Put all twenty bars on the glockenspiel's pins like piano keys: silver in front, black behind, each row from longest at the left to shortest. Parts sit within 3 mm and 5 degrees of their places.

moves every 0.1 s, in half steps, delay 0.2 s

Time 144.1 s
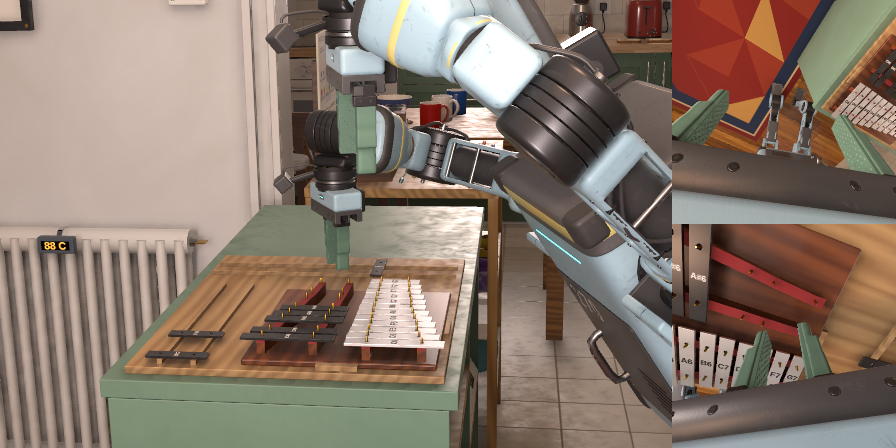C516 R499639685500600500459500591030e547606742 L504572555500600499486501599110e551553507

R541504599500436500500
R540508599500434500500
R538520598500436500500e593494513
R535534590501442498500e579500507
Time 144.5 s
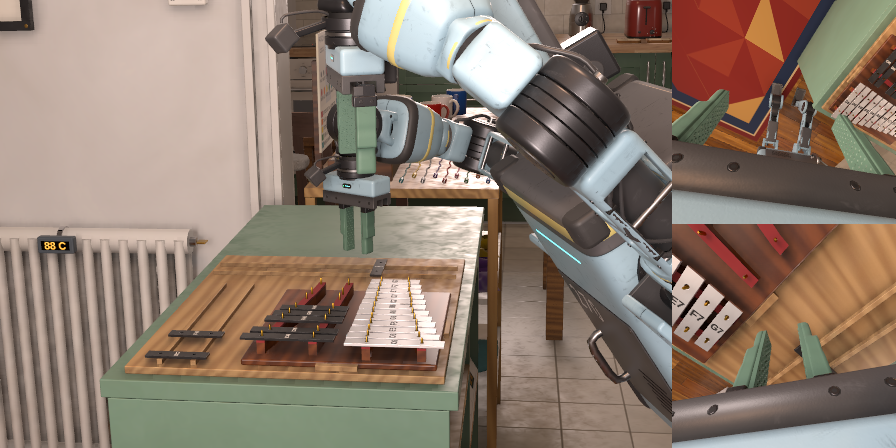C516 R508639707500600500421500562030e569604750 L504572555500600499486501599110e551553507

R528542567500456500500
R518542542502472501500
R508528521502486501500
R501514507
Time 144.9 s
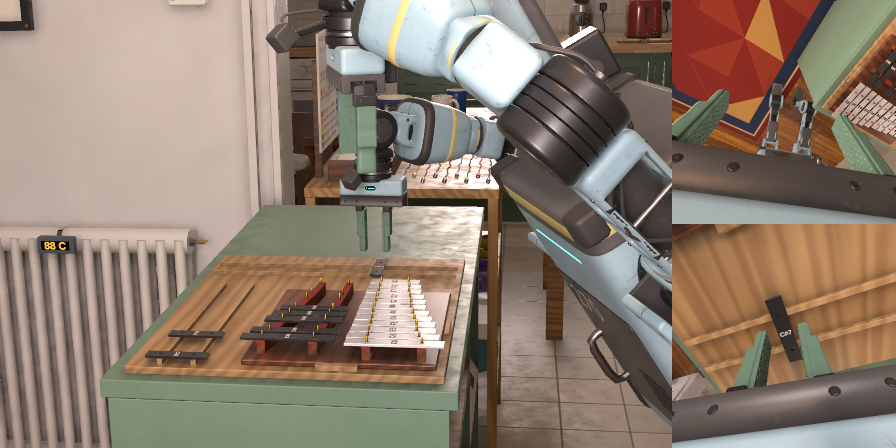C516 R515645725500600500404500527030e587603751 L504572555500600499486501599110e551553507

R500506500
R500502500
hold
hold
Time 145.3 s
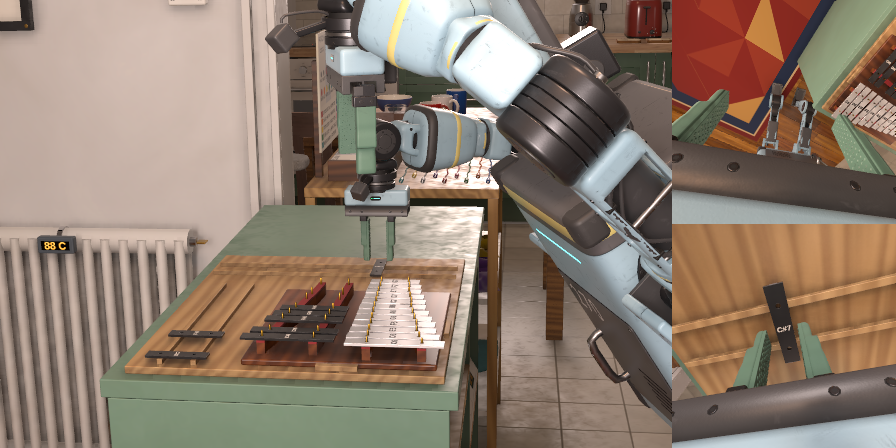C516 R517650729500600500402500518030e590603751 L503572555500600499486501599110e551553507

R498508499
R498516499
R500518500
R500516500
R500510500
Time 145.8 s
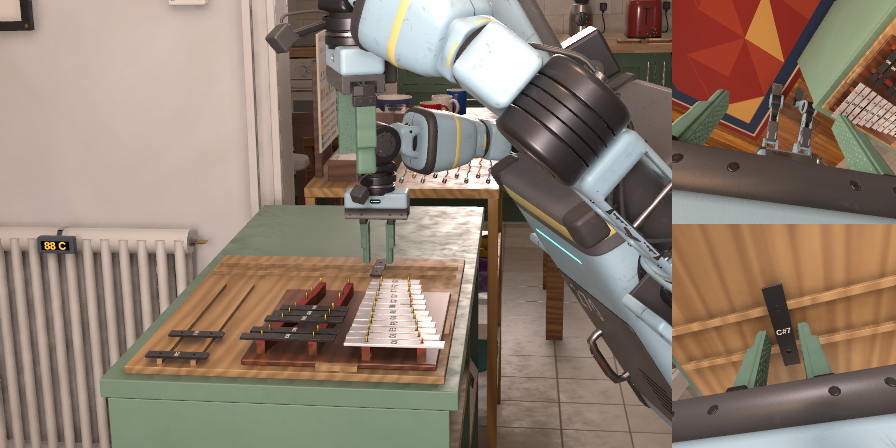C516 R517652729500600500402500518030e590603751 L504572555500600499486501599110e551553507

R500504500
hold
hold
R500500500500500500470
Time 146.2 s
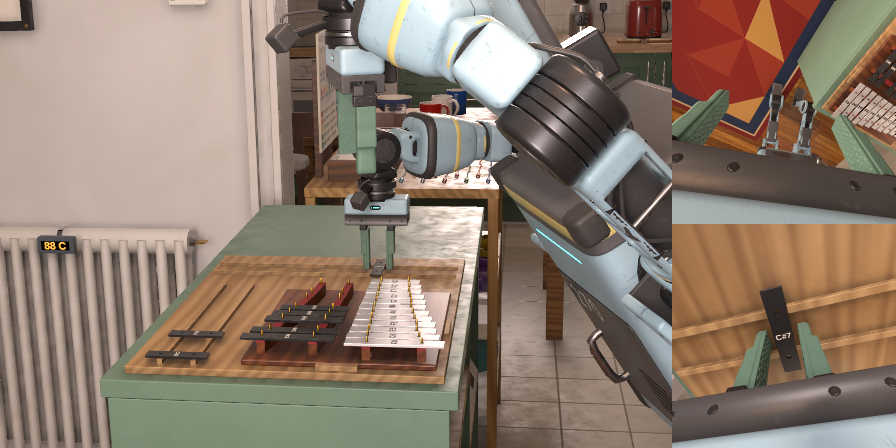C516 R517654729500600500402500518030e590603751 L504572555500600499486501599110e551553507

hold
hold
hold
R500496500
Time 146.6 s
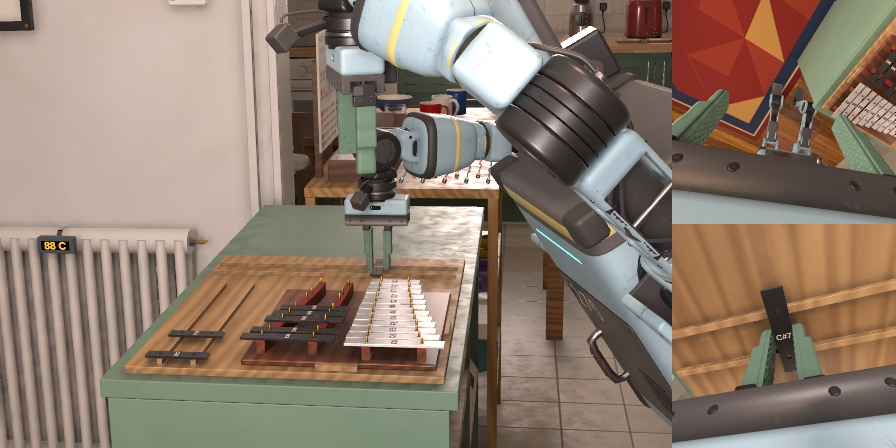C516 R517654729500600500402500518019e590603751 L504572555500600499486501599110e551553507

R500476500
R499456497
R495452491500506500500
R492456480501516498500
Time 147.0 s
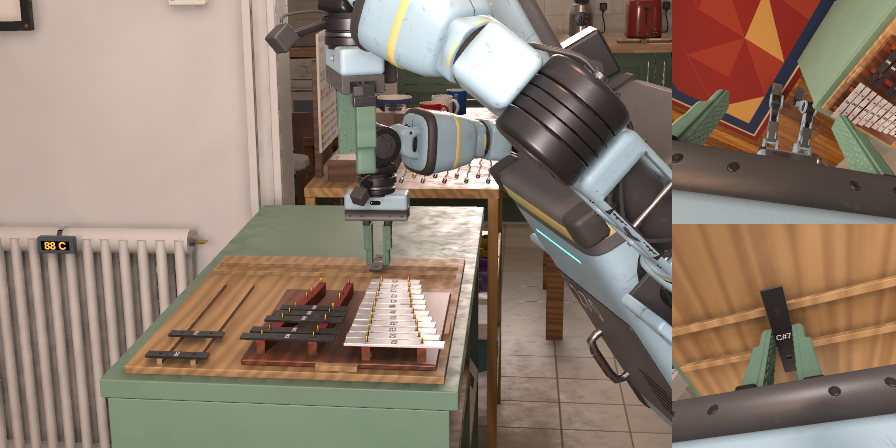C516 R517651729499600500402499518019e590603751 L504572555500600499486501599110e551553507

R483462461501532498500
R474470439500546500500
R467480425500556500500
R465490419500562500500
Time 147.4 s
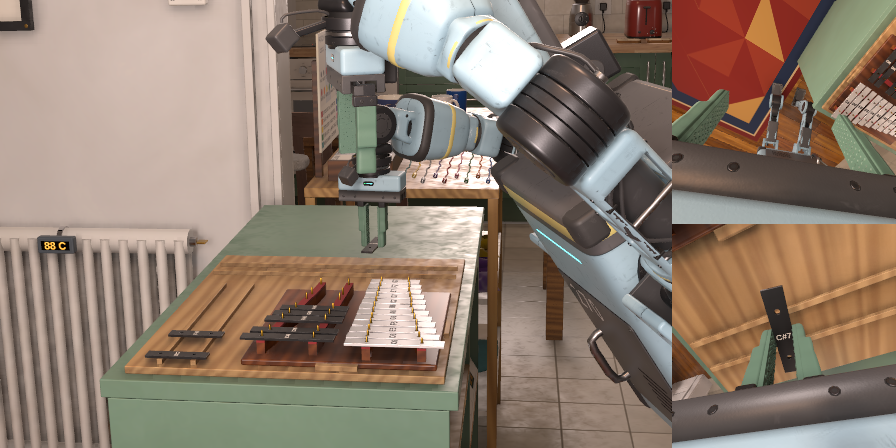C516 R515642724500600500405500531019e585603751 L504572555500600499486501599110e551553507

R464496417500564500500
R465500419500564500500
R465500419499564502500
R464500417499566502500e418502472
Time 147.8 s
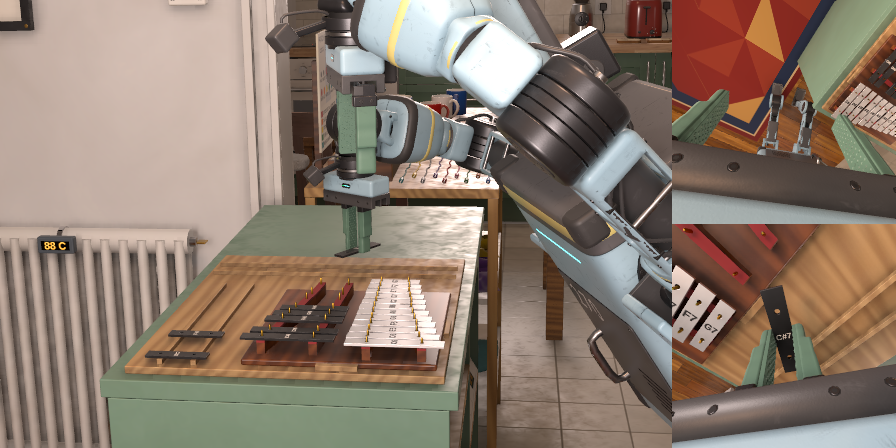C516 R506639705500600501432500574019e568604749 L504572555500600499486501599110e551553507

R464500417500566500500e419498466
R465500419500564500500
R466504422500562500500
R468508427499558502500
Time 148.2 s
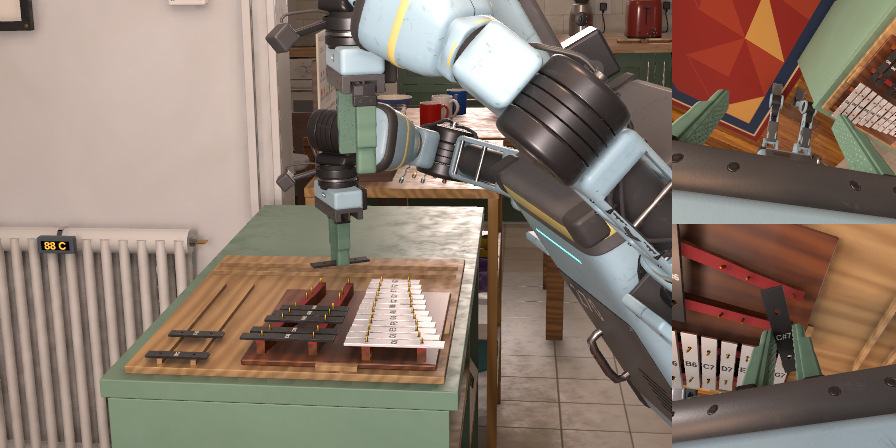C516 R498639686500600500476500597019e549605743 L504572555500600499486501599110e551553507

R478516443499544502500
R486522464499528502500
R493518483499514502500
R498512495500506500500
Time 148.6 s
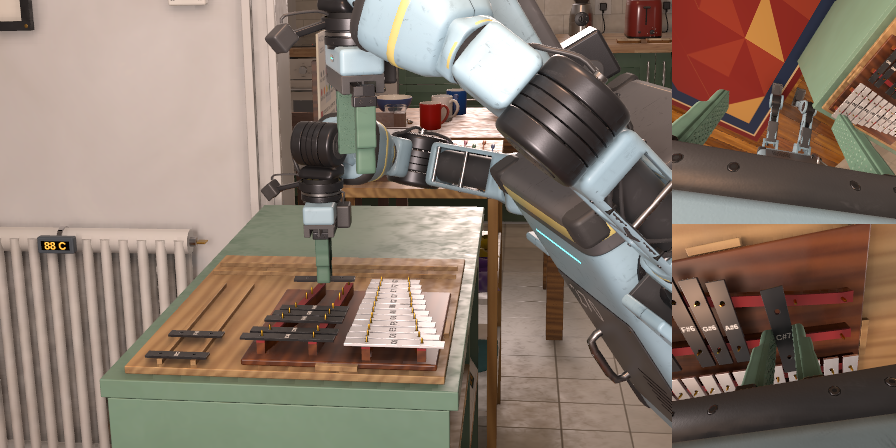C516 R492642672500600500513500599019e535606734 L503572555500600499486501599110e551553507

hold
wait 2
R500502500
R500506500
R502508501500498500500
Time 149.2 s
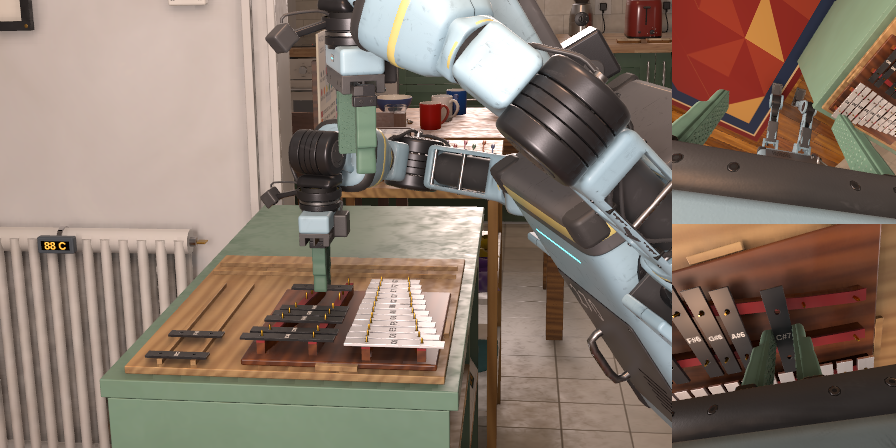C516 R492644671500600500518500598019e533608733 L504572555500600499486501599110e551553507

R502510501
R500510500
R500510500
R500512500
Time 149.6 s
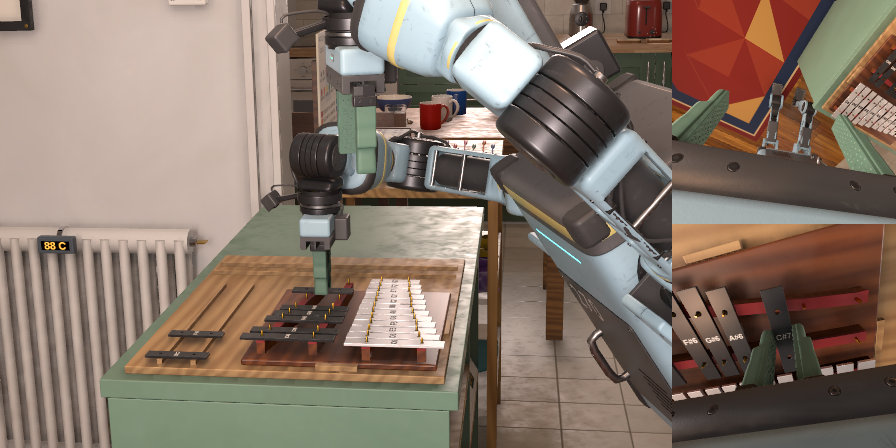C516 R492646671500600500517500599019e534608733 L504572555500600499486501599110e551553507

R500512500
R500508500
hold
hold
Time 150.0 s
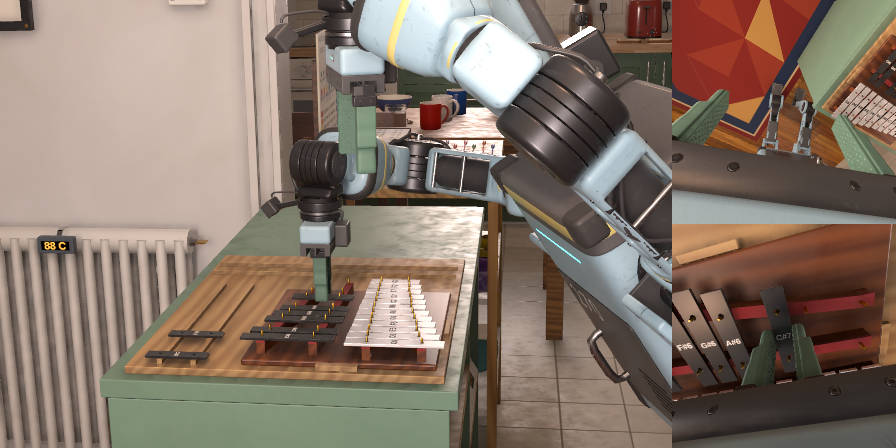C516 R492649671500600500517500599019e534609733 L504572555500600499486501599110e551553507

R500502500500500500515
R500502500500500500511
hold
hold
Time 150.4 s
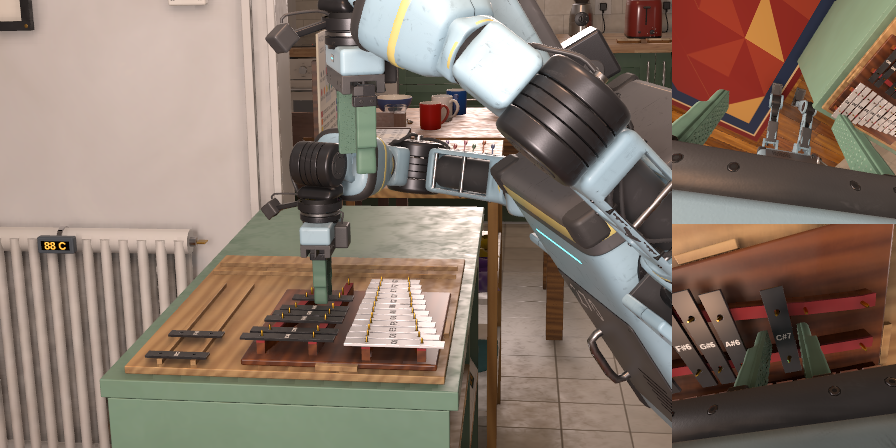C516 R492649671500600500517500599028e534609733 L504572555500600499486501599110e551553507

R500490500
R500474500
R494464495
R486466487e481484484
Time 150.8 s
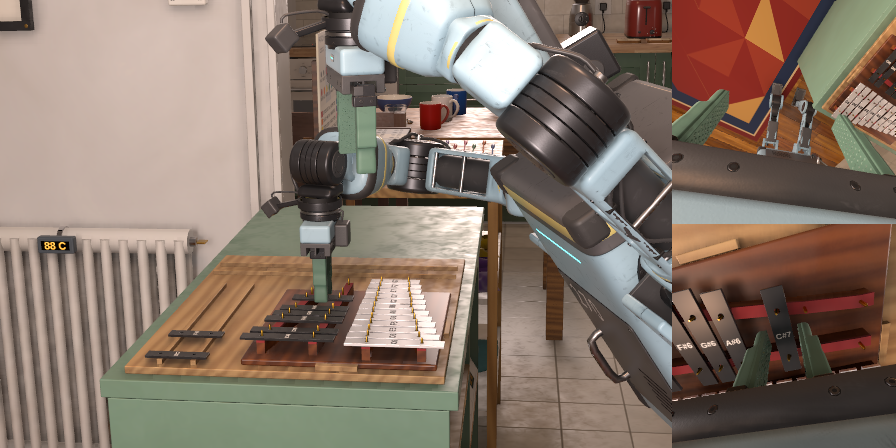C516 R492647671500600500517500599030e534609733 L504572555500600499486501599110e551553507

R469474472e467482471
R445482454
R425490438
R416498429
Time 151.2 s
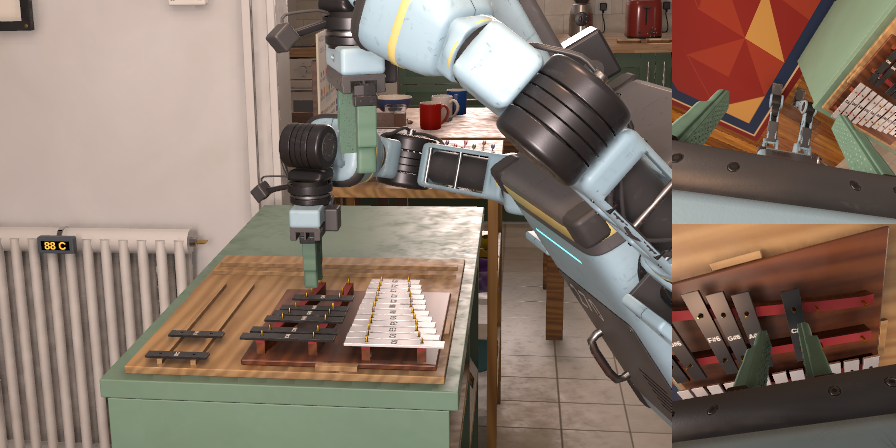C516 R488641668500600500517500599030e530606729 L504572555500600499486501599110e551553507

R411500427
R411500427
R412502425
R410504424e458486393
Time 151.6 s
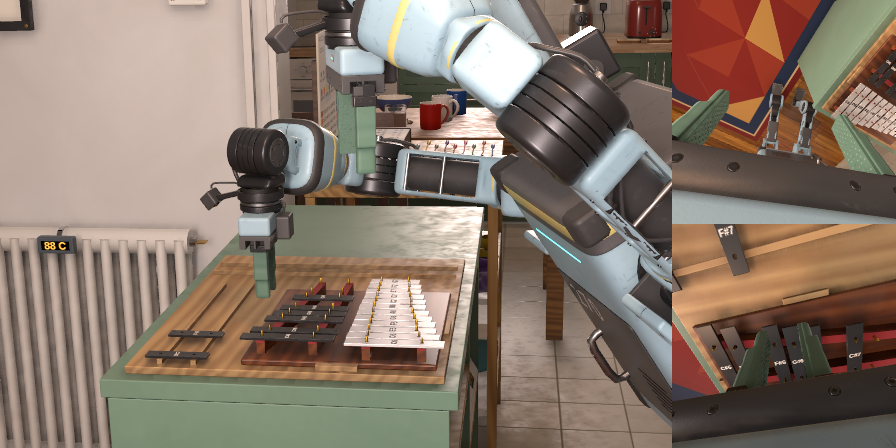C516 R468640651501600500517500599030e515605712 L504572555500600499486501599110e551553507

R414510430e464486390
R422520436e475490395
R434532444
R447538457
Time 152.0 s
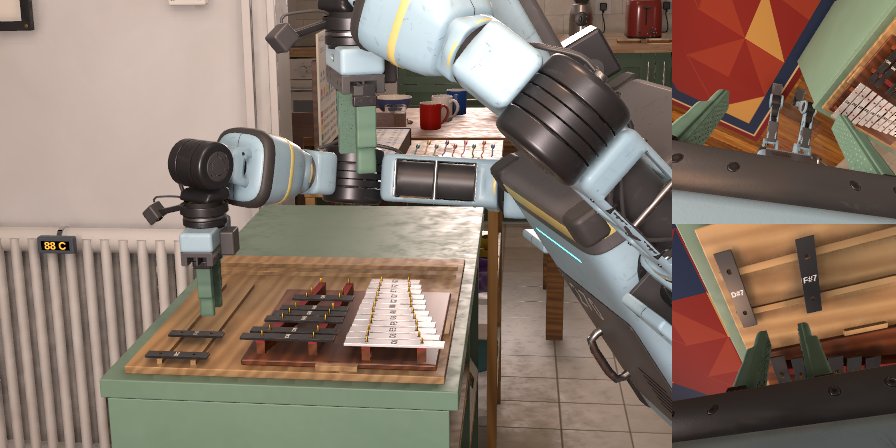C516 R449641635501600500517500599030e505603688 L503572555500600499486501599110e551553507

R464538474
R483528490
R495516497
hold
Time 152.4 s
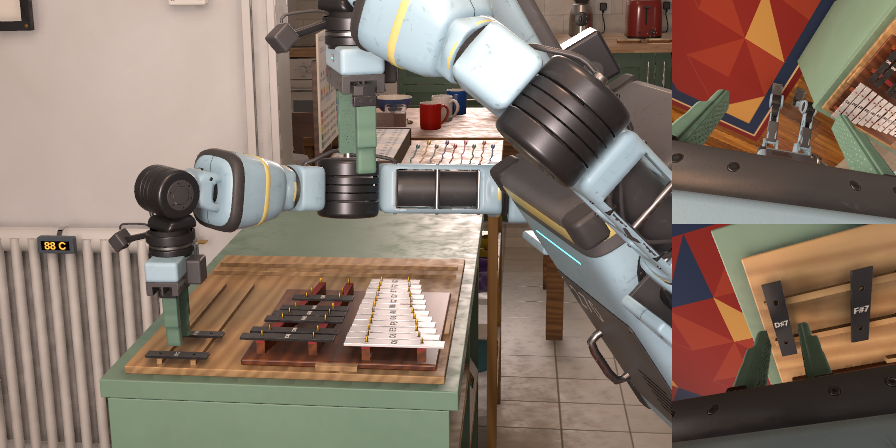C516 R439649627501600500517500599030e503604669 L504572555500600499486501599110e551553507

hold
hold
R497508501
R497514501500502500500
R500518500
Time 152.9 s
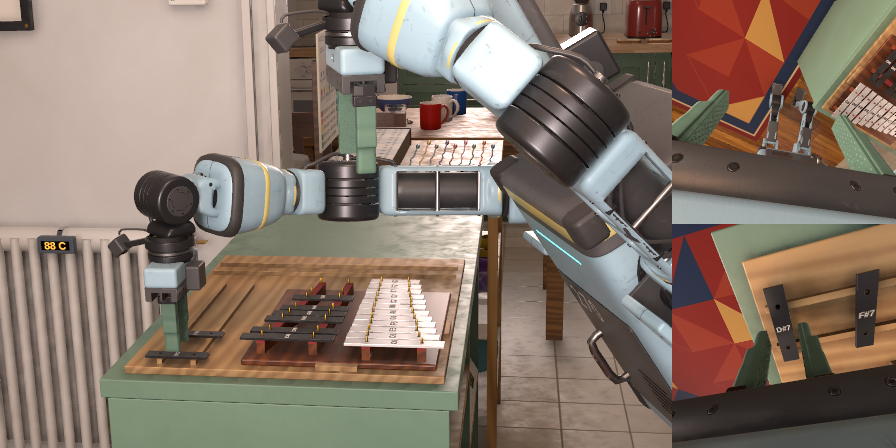C516 R439650627500600500517500599030e503605669 L504572555500600499486501599110e551553507

R500516500
R500510500
hold
hold
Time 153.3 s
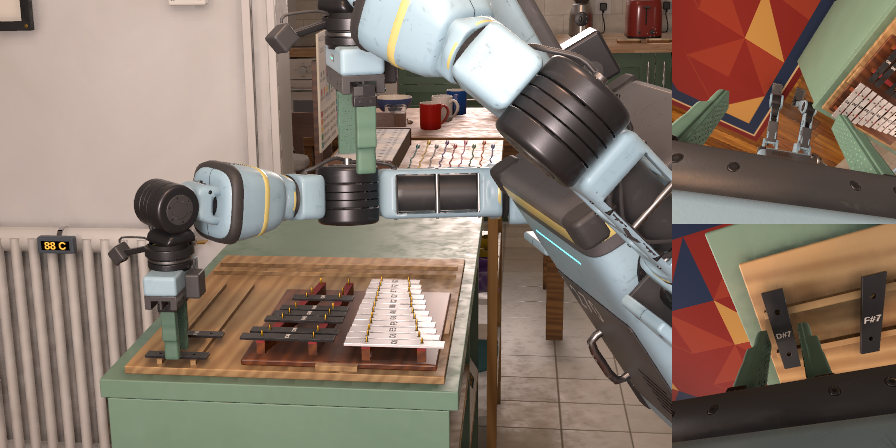C516 R438653627500600500518500598030e503606669 L504572555500600499486501599110e551553507

R500500500500500500470
hold
hold
hold
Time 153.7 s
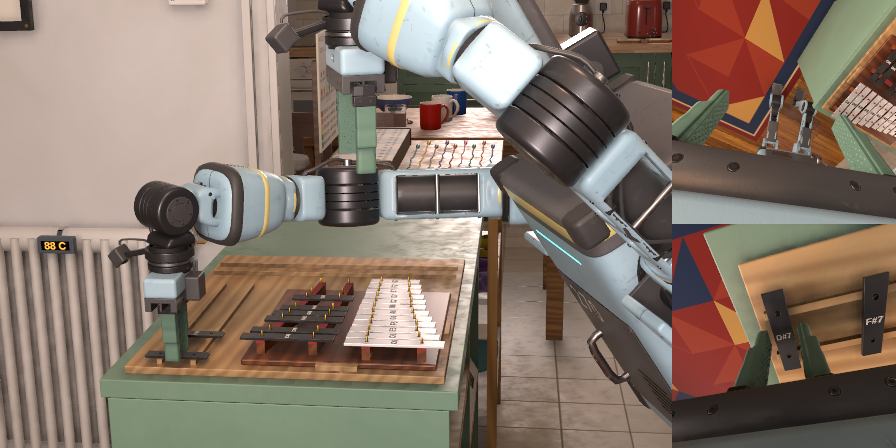C516 R438654627500600500518500598022e503607669 L504572555500600499486501599110e551553507

R500496500
R500478500
R502458501
R509450509
R521454521
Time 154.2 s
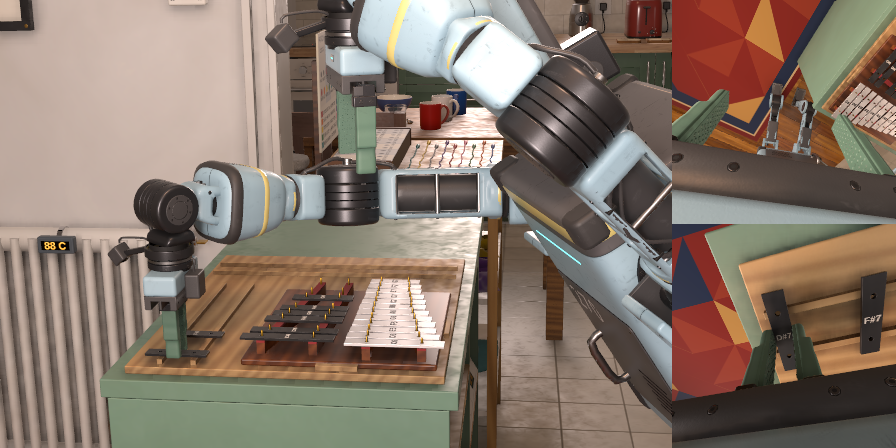C516 R438653627500600500518500598019e503606668 L503572555500600499486501599110e551553507

R541464539
R561472558e516494607
R577482572
R587490581
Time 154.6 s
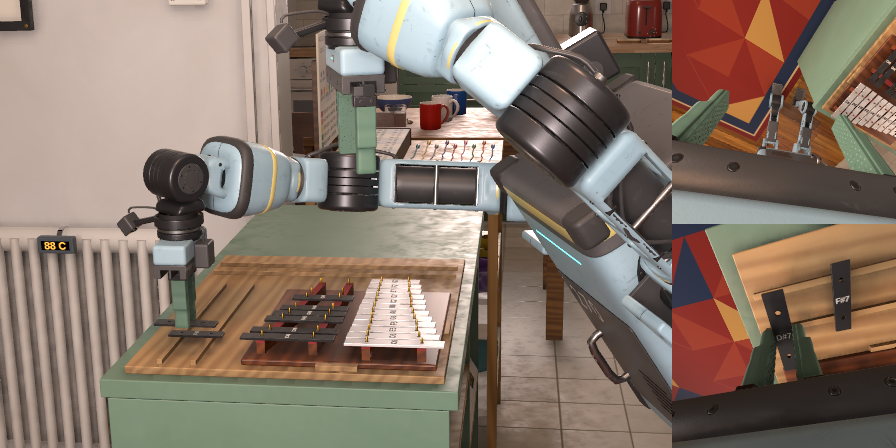C516 R443642632499600500518500598019e503603678 L503572555500600499486501599110e551553507

R593496584
R594498587
R594500587
R595500585e571504598
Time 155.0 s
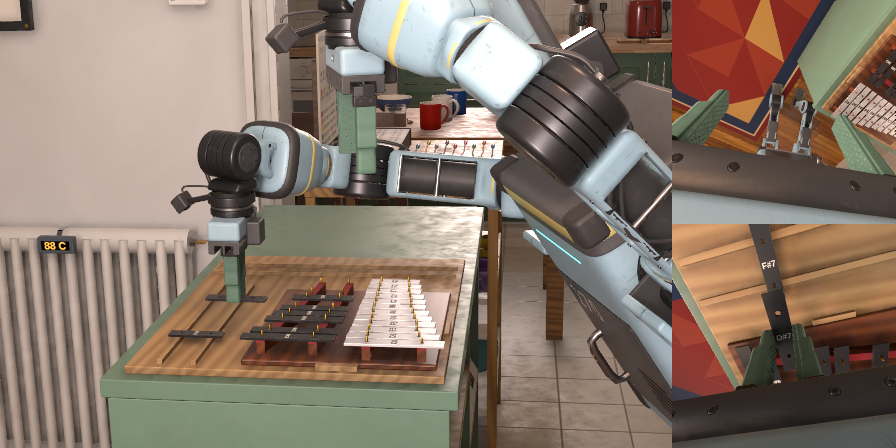C516 R459639646499600500518500598019e511604705 L504572555500600499486501599110e551553507

R589504582e580500593
R585506578
R568514561
R546524542
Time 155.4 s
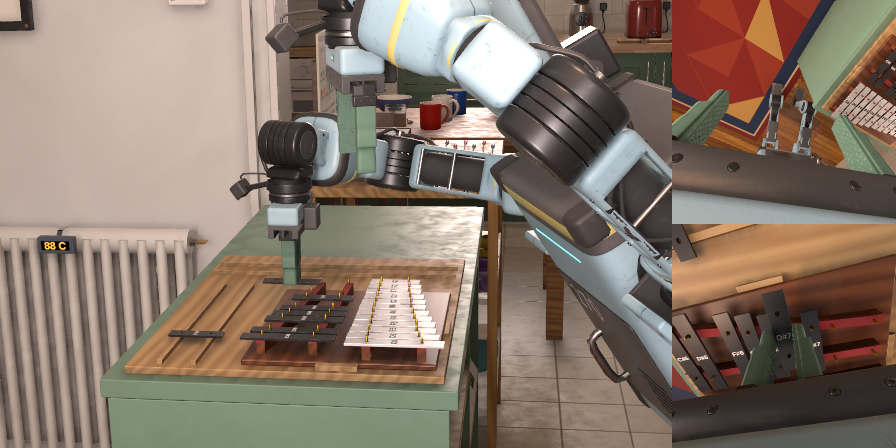C516 R482640667499600500518500598019e527605727 L504572555500600499486501599110e551553507

R523522522
R507514508
hold
R500502500
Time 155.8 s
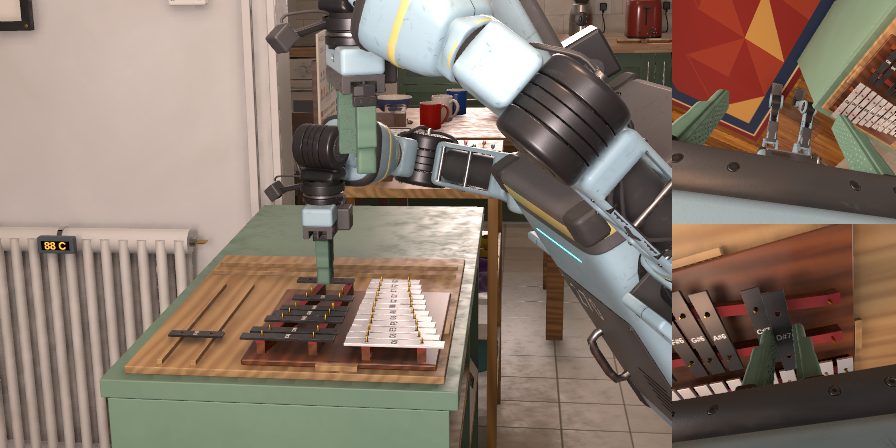C516 R493644677500600500518500598019e538607736 L504572555500600499486501599110e551553507

hold
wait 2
R500502500
R501504498500498500500
R501506498
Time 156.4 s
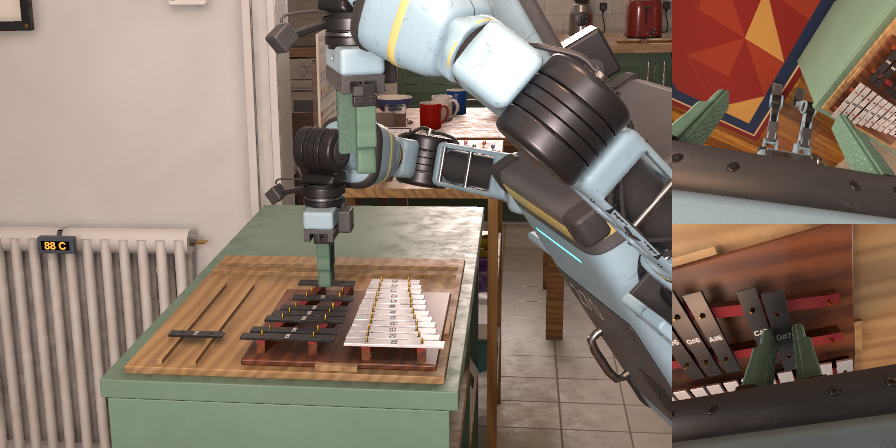C516 R493644677500600500518500598019e539607737 L504572555500600499486501599110e551553507

R500508500
R500508500
R500508500
R500508500
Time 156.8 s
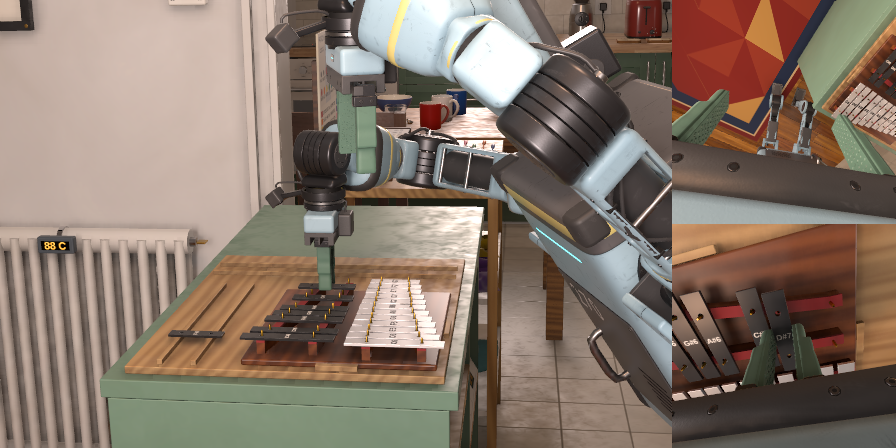C516 R493646677500600500517500599019e539608737 L504572555500600499486501599110e551553507

R500508500
R500506500
hold
hold
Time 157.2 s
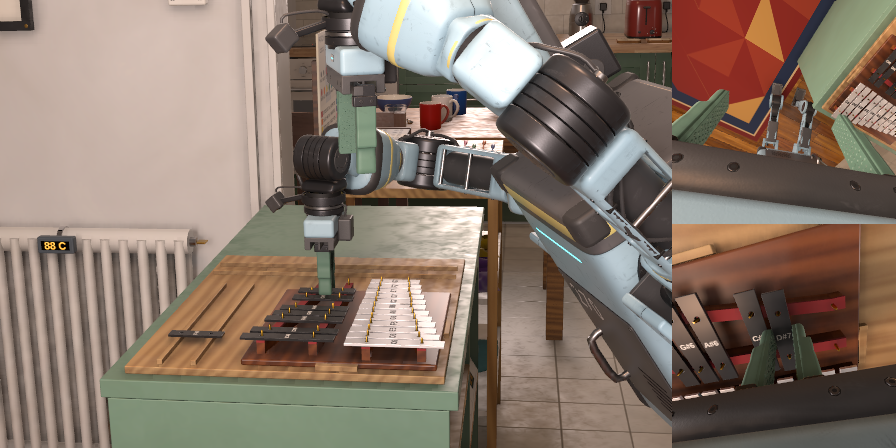C516 R493648677500600500517500599019e539608737 L504572555500600499486501599110e551553507

R500500500500500500515
R500500500500500500511
hold
hold
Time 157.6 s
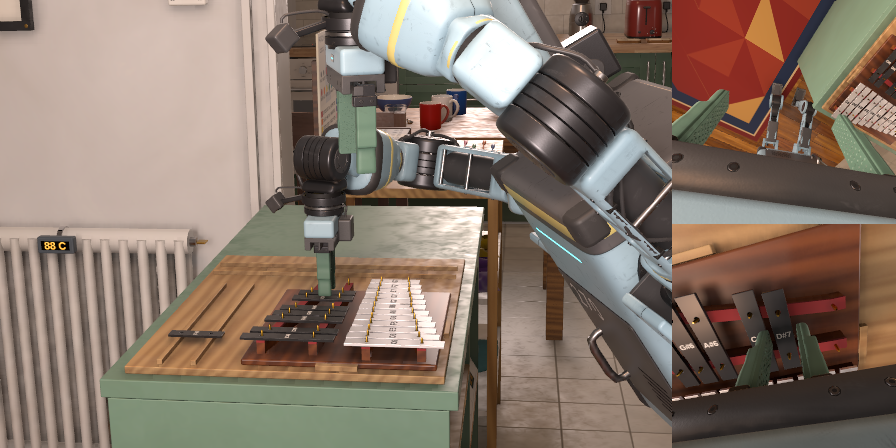C516 R493648677500600500517500599033e539608737 L504572555500600499486501599110e551553507

R500494500
R500478500
R496466498
R486466491
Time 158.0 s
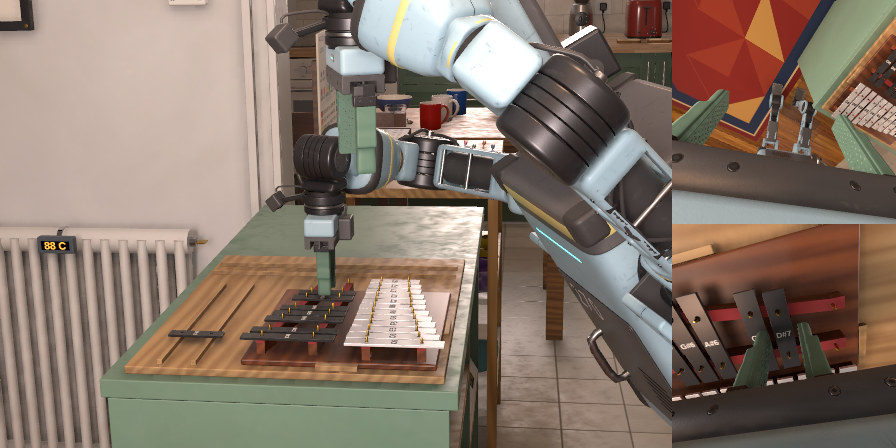C516 R493647677500600500517500599030e539608737 L504572555500600499486501599110e551553507

R467472482
R440482467
R419490452e432492439
R405496444e430490429
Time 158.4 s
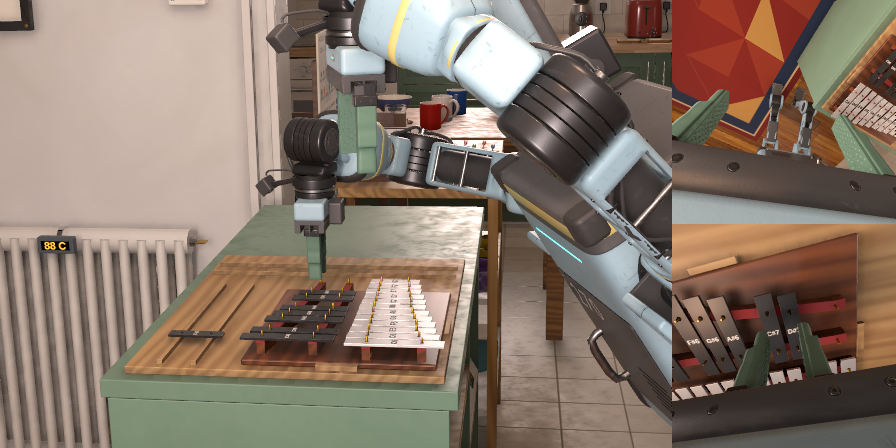C516 R488640674500600500517500599030e535606734 L504572555500600499486501599110e551553507

R397498442e430492418
R395504441e436494412
R398514440e441496405
R401526442e447498402
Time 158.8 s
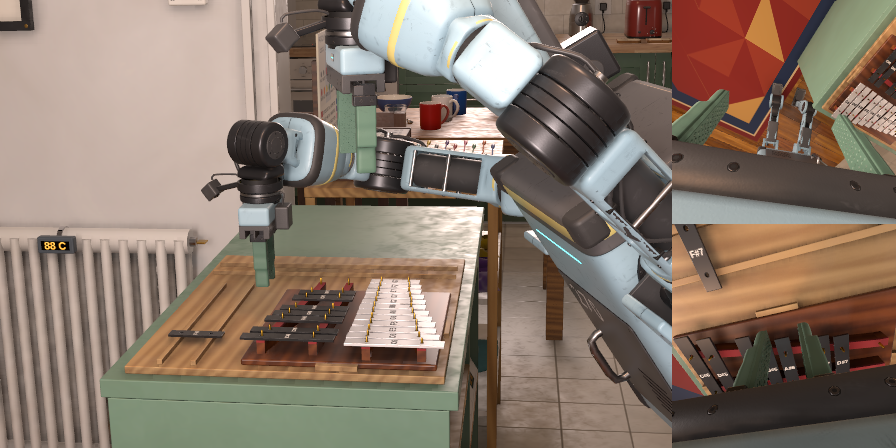C516 R470639664501600500517500599030e519605718 L504572555500600499486501599110e551553507

R413536450
R437544465
R461542479
R481528493
